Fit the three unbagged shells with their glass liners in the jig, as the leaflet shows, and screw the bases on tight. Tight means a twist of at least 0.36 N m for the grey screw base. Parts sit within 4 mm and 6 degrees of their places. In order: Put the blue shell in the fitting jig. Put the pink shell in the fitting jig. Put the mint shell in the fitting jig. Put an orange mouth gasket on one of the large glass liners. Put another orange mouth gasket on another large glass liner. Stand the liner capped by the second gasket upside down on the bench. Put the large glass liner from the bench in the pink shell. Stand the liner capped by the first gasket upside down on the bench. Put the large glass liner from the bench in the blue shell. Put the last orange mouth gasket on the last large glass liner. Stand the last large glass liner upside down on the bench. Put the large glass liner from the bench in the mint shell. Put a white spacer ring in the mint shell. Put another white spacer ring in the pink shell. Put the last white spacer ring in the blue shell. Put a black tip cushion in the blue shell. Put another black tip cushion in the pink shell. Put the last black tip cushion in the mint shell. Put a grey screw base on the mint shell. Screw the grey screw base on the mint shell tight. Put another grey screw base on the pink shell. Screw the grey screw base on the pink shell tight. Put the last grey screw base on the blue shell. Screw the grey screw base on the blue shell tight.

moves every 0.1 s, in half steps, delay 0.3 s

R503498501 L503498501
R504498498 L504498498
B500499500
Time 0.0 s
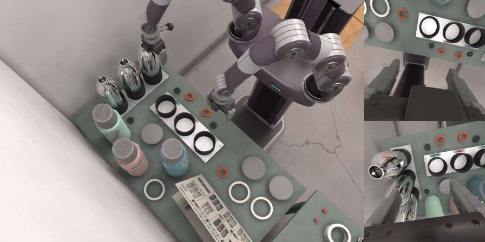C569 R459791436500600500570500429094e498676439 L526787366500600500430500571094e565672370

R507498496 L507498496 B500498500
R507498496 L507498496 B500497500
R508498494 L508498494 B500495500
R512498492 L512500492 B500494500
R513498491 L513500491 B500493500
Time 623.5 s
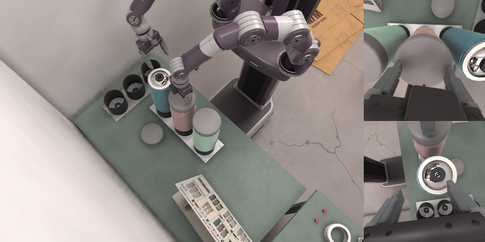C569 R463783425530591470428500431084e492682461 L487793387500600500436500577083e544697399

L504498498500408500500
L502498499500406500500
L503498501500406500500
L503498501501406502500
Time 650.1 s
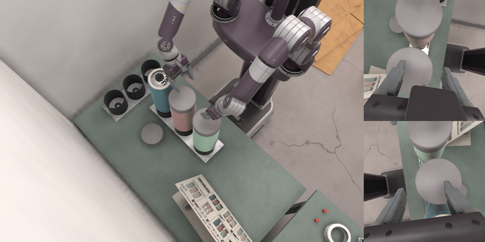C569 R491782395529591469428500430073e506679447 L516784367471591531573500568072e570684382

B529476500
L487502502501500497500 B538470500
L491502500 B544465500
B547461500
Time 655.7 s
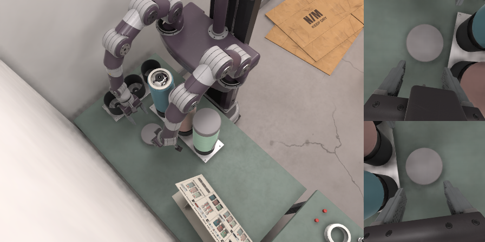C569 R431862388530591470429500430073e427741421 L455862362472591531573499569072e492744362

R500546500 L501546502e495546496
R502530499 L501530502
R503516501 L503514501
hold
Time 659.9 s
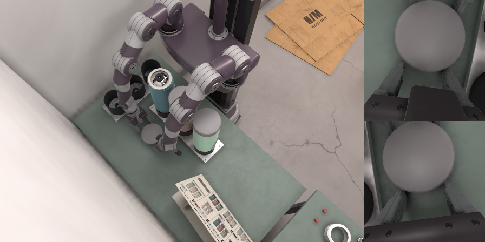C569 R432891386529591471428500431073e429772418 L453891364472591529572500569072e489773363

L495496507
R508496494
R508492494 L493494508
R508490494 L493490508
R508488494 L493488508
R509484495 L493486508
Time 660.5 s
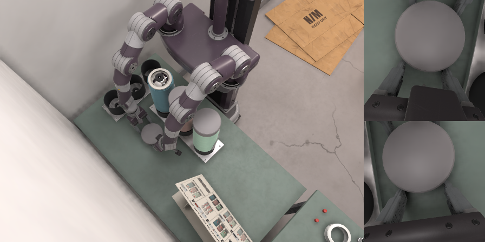C569 R432891386528591471428500431073e429772418 L453891364472592529572500569072e489773363

R508474494 L493474508504498503500
R507462492 L492462506
R506450490 L491450505
R507440492 L491442505
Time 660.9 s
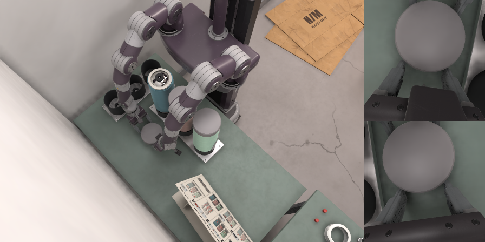C569 R432889386528591471428500431073e429770418 L453889364472592529572500569072e489771363

R505436493 L491438505
R506436495 L492434506
R508434494 L492432506
R508432494 L494434505
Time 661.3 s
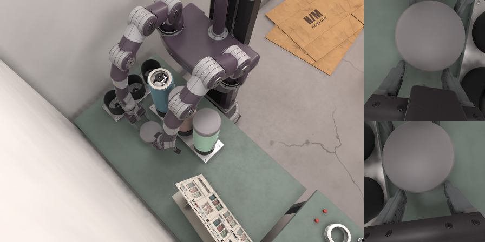C569 R432879385528591471428500431073e428760418 L453879364472591529572500570072e489761363

R508432494 L494434505
R508434494 L492434506
R508434494 L492434506
R509434495 L492434506
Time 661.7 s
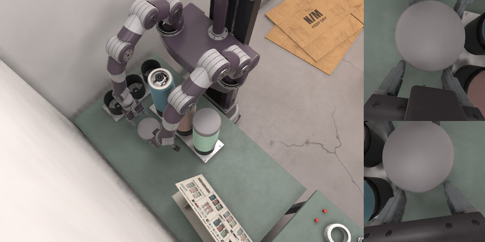C569 R432865385528591471428500431073e429746419 L452865363472591529572500570072e490748364

R508434494 L492432506
R506434495 L492434506
R508434494 L494434505
R509434495 L494434505
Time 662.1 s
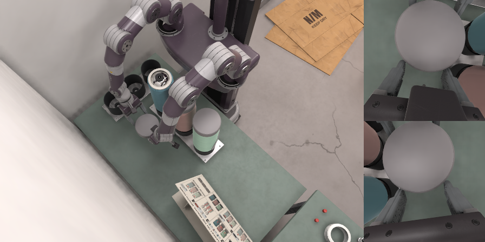C569 R431851385528591470428500431073e431733421 L452851363472591529572500569072e492736365

R509434495 L494434505
R507434496 L492434506
R506434495 L492434506
R508434494 L494434505
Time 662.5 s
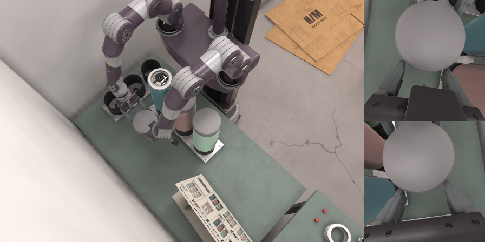C569 R431839384528591470428500431074e433721424 L452839363472591529572500570072e495724368

R509434495 L494434505
R509434495 L494434505
R507434496 L492432506
R507434496 L492432506
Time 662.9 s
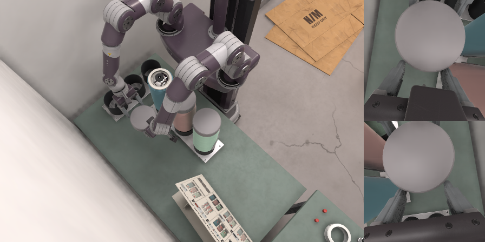C569 R431825384528591470428500431074e437710428 L451825363472591529572500569072e499714371

R507434496 L494434505
R508434494 L494434505
R509434495 L494436505
R509436495 L494438505
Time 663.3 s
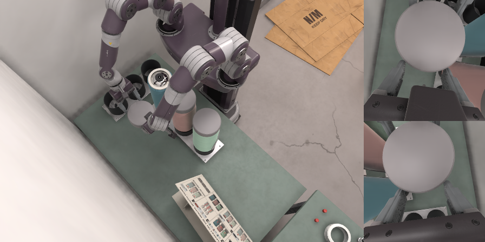C569 R431810384528591470428500431074e441701433 L451809362472591529572500569072e503705375

R507446496 L492446506
R507458496 L492456506
R509470495 L492470506
R509482495 L494480505
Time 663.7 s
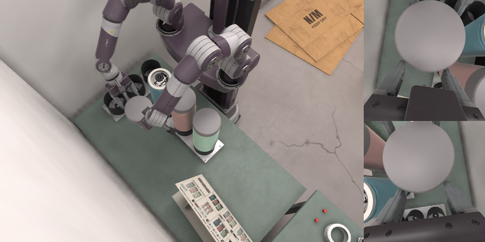C569 R431796384528591470428500431074e445694439 L451796362472591529572500569072e508698379

R509490495
hold
L495498507
hold
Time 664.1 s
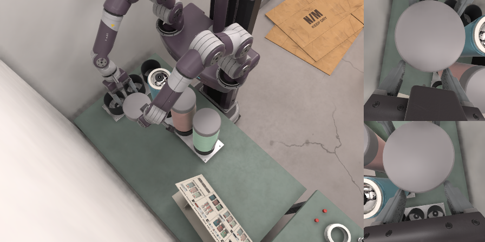C569 R430789384528591470427500431074e448691441 L451789362472591530572500569072e510695380

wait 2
B498500500
B496500500
B495500500
B494500500
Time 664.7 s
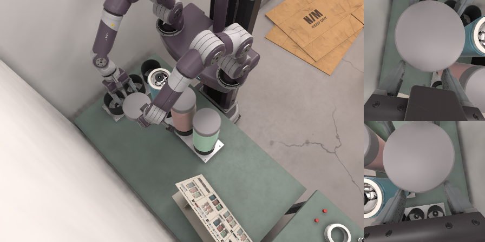C569 R430789384528591470428500431074e448691441 L451789362472591530572500569072e510695380

B493500500
B492500500
B491500500
B491499500
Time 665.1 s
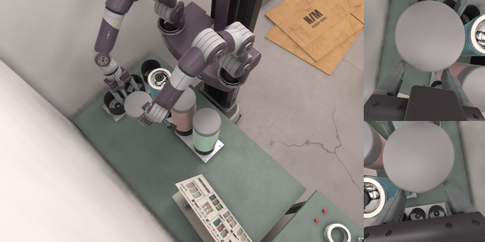C569 R432789385528591470428500431074e449691443 L453789364472591530572500569072e512695382

B490499500
B489500500
B489500500
B490500500
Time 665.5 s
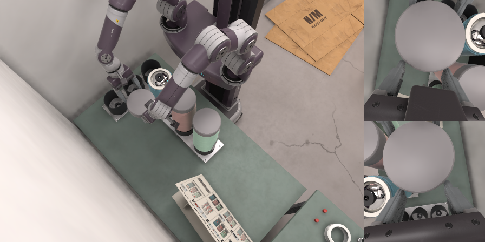C569 R435789388528591470428500431074e452691445 L455789366472591530572500569072e514695384

B490500500
B490500500
B491500500
B492500500
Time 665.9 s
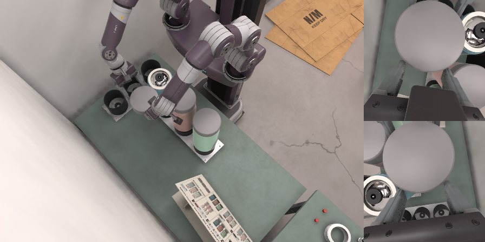C569 R438789391528591470428500431074e455691448 L458789369472591530572500569072e518695388

B493500500
B494500500
B495500500
B496500500
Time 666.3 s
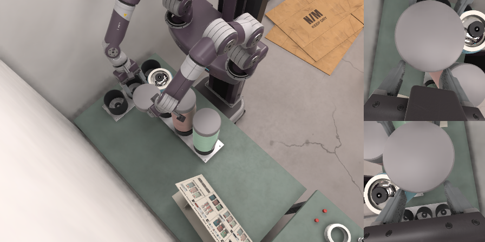C569 R441789394528591470428500431074e458691451 L461789372472591530572500569072e520695390

hold
B499500500
R509500495
B498499500
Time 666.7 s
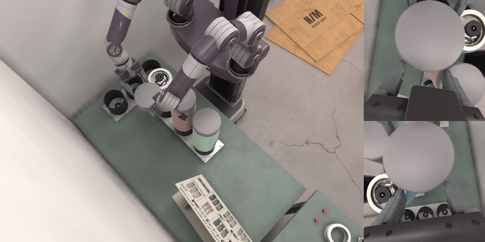C569 R442789395528591470428500431074e459691453 L462789374472591530572500569072e522695392

B496499500
B495500500
B494500500
B493500500
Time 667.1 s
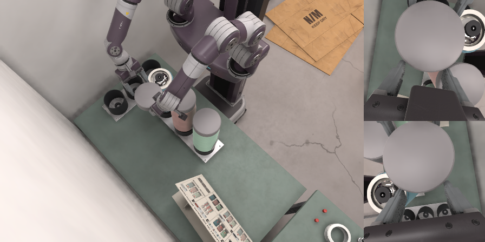C569 R442789396529591470428500431074e459691453 L463789374472591530572499569072e522695392

B492500500
B491500500
B490500500
B490500500
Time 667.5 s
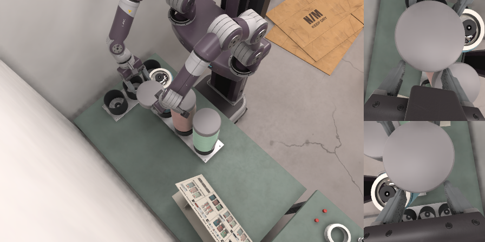C569 R444789398528591470427500431074e461691455 L465789376472591530572500569072e524695394

B490500500
B489500500
B489500500
B490500500
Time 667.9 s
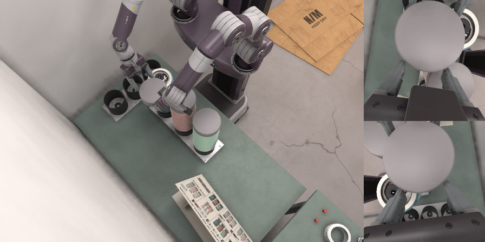C569 R447789401528591470427500431074e464691458 L468789379472591530572500569072e527695397

B491499501
B491499501
B492500500
B493500499
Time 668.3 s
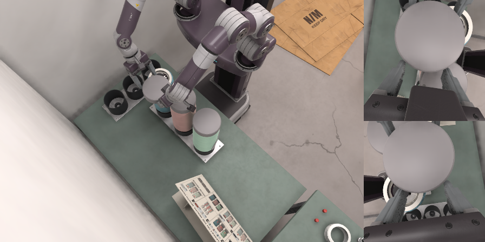C569 R451789404528591470427500431074e467691461 L471789382472591530572500569072e530695400

B494500500
B496500500
B497500500
hold
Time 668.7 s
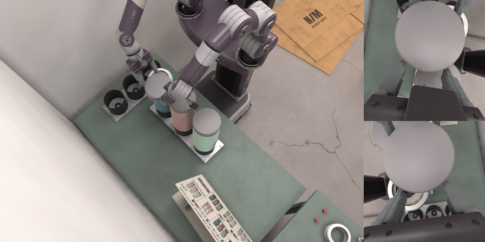C569 R453789406528591470428500431074e470691463 L473789385472591530572500569072e533695403

hold
B499500500
B496500500
B494500500
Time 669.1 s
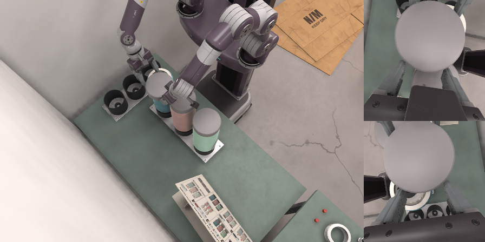C569 R454789407528591470428500431074e471691464 L474789385472591530572500569072e534695404

B493500500
B492500500
B491500500
B490500500
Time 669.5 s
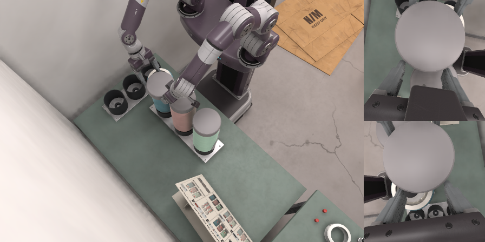C569 R455789408528591470428500431074e472691466 L475789387472591530572500569072e535695405

B490500500
B490500500
B491500500
B492499500
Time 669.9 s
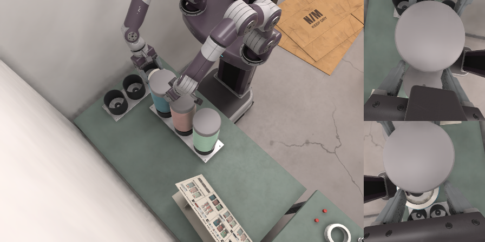C569 R458789411528591470428500431074e475691468 L478789389472591530572500569072e537695407

B493499500
B494500500
B496500500
hold
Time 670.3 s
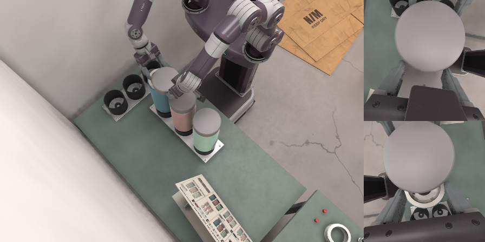C569 R460789414528591470428500431074e477691471 L481789392472591530572500569072e540695410

hold
hold
hold
hold
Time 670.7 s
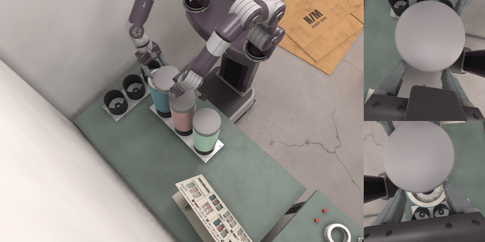C569 R461789415528591470428500431074e478691472 L482789393472591530572500569072e541695412

hold
R508498498 L493498508
R506498499 L491498509
R504498503 L488498513
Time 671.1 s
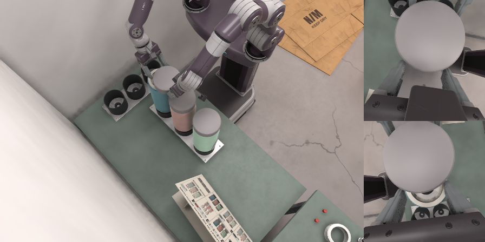C569 R461789415528591470428500431074e478691472 L482789393472591530572500569072e541695412

R499500507 L484498517
R495500512 L481498523
R490500516 L477498525
R488498520 L477500525
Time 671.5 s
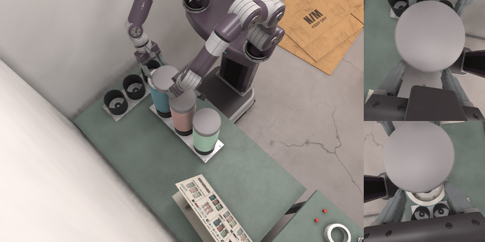C569 R460789416528591470428500431074e478691473 L481789394472591530572500569072e541695412

R486498521 L477500525
R486504521 L478502523
R486512521 L481508521
R488518520 L484514517
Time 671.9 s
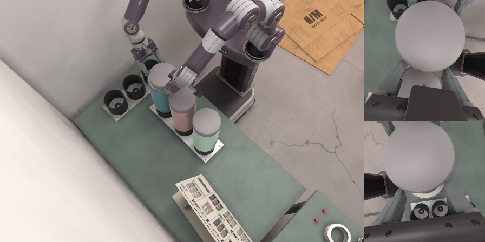C569 R456789420529591470428500431074e477691474 L477789398472591530572499569073e539695413

R490520516 L487518514
R496522509 L490522512
R502526504 L495524507
R506524499 L496522505
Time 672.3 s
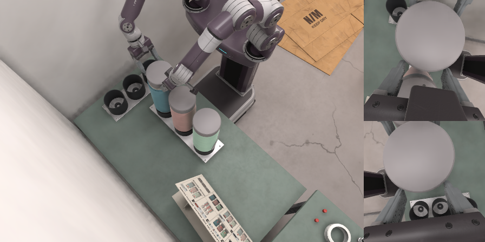C569 R453791423529591470428500431073e474692475 L474791401472591530572499570072e537696414

R508520498 L496520506
R510514497 L496514506
R510510497 L496508506
L496504506
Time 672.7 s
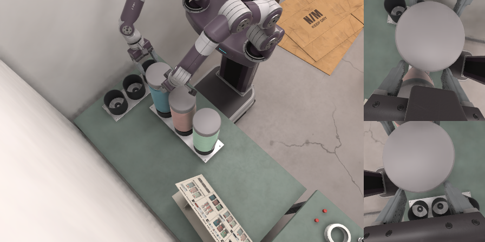C569 R452797424529591470428500431073e471695474 L472796403472591530572499569072e534699413

hold
hold
hold
R510500497
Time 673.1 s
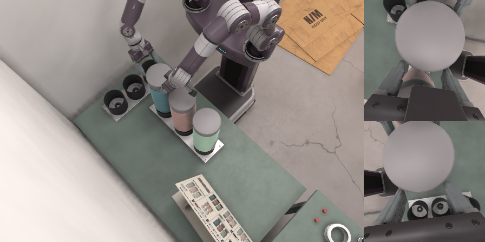C569 R452799424529591470428500431073e470696473 L472799403472591530572499570072e533700413

L495500507
R510502497 L495502507
R510504497 L495502507
R510506497 L495504507
R510506497 L496504506
R510504497 L496504506
R510504497 L494504505
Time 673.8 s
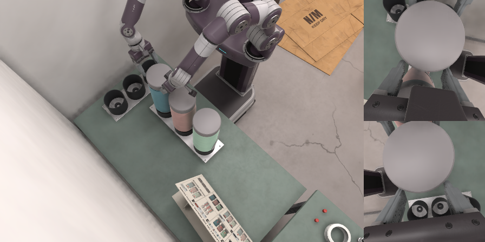C569 R452800424528591470428500431073e470696473 L472799403472591530572500570072e533700413

R510504497 L494504505501500502500
R512504496498502496500 L494502505501502502500
R513504498498504496500 L493502504501504502500
R513504500498506496500 L491502505501508502500
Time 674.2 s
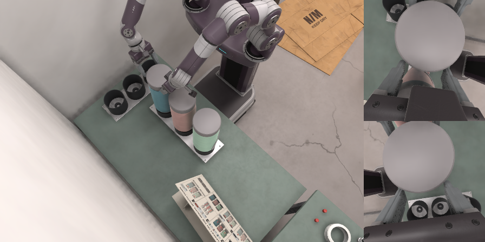C569 R452801425528591470428500431074e470696472 L472800403472591530572499570072e533701412

R513504500499508498500 L491502505502508504500
R513504500499508498500 L491502505502508504500
R513504500499506498500 L491502505501506502500
hold
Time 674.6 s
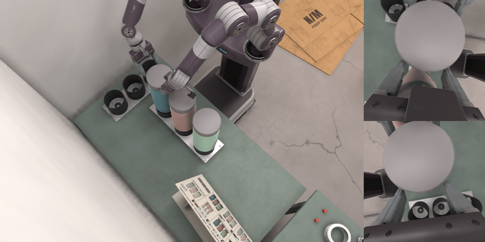C569 R452801425528591469425500434074e470696473 L472801402473591531575499567072e531702412

R510504497
hold
hold
R510502497500498496510 L496500506501498502511
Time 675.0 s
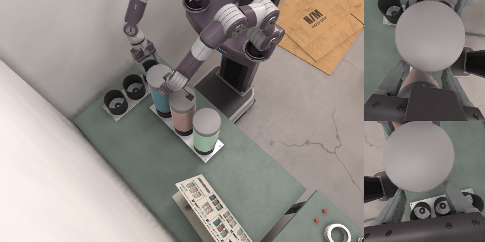C569 R453801425525591467422499438074e471695474 L471801402475591532578499563073e530703411

R508500498 L496498505
R504500500 L497498504
R504498503 L501498502
R500496504500498500500 L504496498
R498494505 L505494497
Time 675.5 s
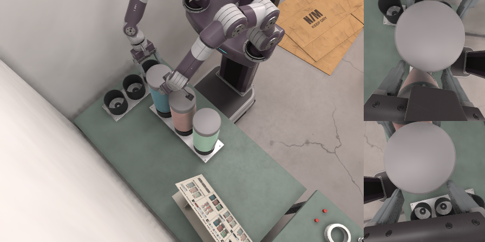C569 R453801425526591467422500438084e471696474 L471801402475591532577499563072e530703411

R498492505 L505494497
R498490505 L507492496
R500488504 L505486497
R502486504 L504484498
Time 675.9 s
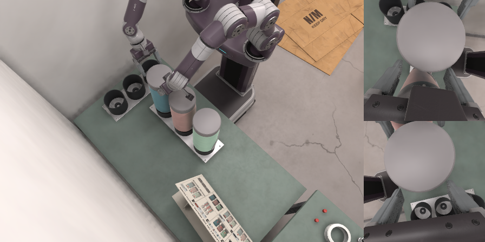C569 R453801426527591467422500437084e471695474 L471800402474591532577499564083e531702411

R501490502
hold
L503498501
R503498501
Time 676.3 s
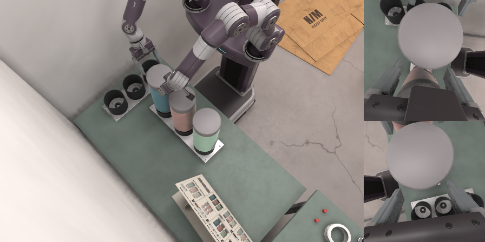C569 R453799426527590467422500437084e471694475 L472798401474591532577500564083e532701411

hold
R503488501e499490498 L503488501e499492498
R503472501e499474498 L501472502e499474498
R503458501e499460498 L501458502e499460498
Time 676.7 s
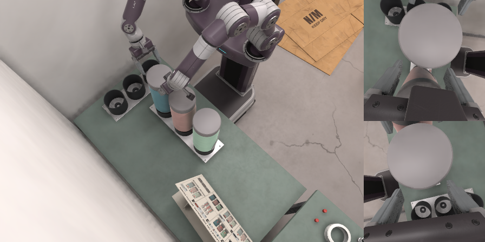C569 R452798426527591467422500437084e472694475 L472798401474591532577500564083e532701411

R501450502e500456500 L503450501e500456500
R501450502e501456502 L503450501e502456499
R503458501e499460498 L503460501e496460497
R503474501e495472496 L501476502e495472496
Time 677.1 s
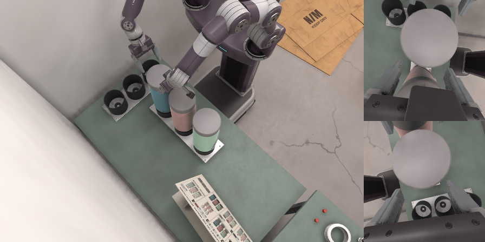C569 R453793426527590467422500437084e472689475 L472792401474591532577500564083e532696411

L500490500
hold
hold
hold
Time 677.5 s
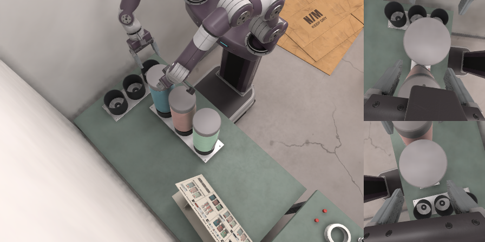C569 R453785426527591467422500437084e472680475 L472784401474591532577500564083e532688411

hold
R504498507500502500500 L502498504499496498500
R505498513500506500500 L498500505496492493500
R508498525499512498500 L496502509494486488500
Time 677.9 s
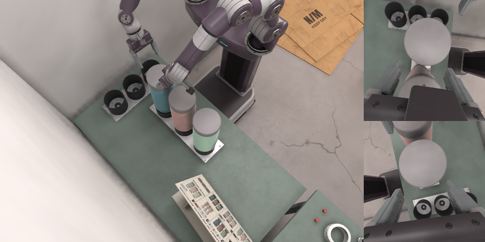C569 R452785426527591467422500437084e472680475 L472784401474591532577499564083e532687411

R511496535497516499500 L493502513489478483500
R514496540498518501500 L490504516488472481500
R514496540500520500500 L489504517490472480500
R514498540499520498500 L489506517491472482500
